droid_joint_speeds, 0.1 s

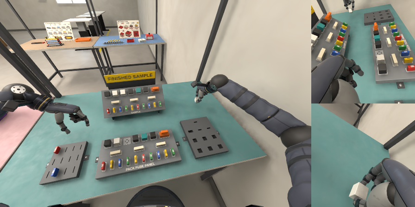R joints 63 49 -60 93 48 -72 44, 636 -276 90, 0 0 -100, 100 -5 0, 12, tips 15 27 124, 15 65 125, 7 44 65, -10 41 58, -21 40 52. L joints 62 85 -64 100 130 -79 -43, 387 354 141, -37 -20 -91, -49 87 0, 42, tips 15 -8 124, 15 -86 125, 6 -44 74, -10 -40 66, -22 -39 59. Torso joints 686. Base. Head 0 45. Camera 131 0 550, 71 0 -71, 0 -100 0

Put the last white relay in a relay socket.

[0.03, -0.04, 0.02, 0.46, -0.04, -0.29, 0.23, 1.00, 0.000, 0.000, 0.000, 0.000, 0.000, 0.000, 0.000, 0.000, 0.000, 0.000, 0.000, 0.000, 0.000, 0.000, 0.000, 0.00, 0.00, 0.00, 0.00, 0.00, 0.00, 0.01, 0.57, 0.000, 0.000, 0.000, 0.000, 0.000, 0.000, 0.000, 0.000, 0.000, 0.000, 0.000, 0.000, 0.000, 0.000, 0.000, -0.002, 0.000, 0.000, 0.00, 0.00, 0.00]
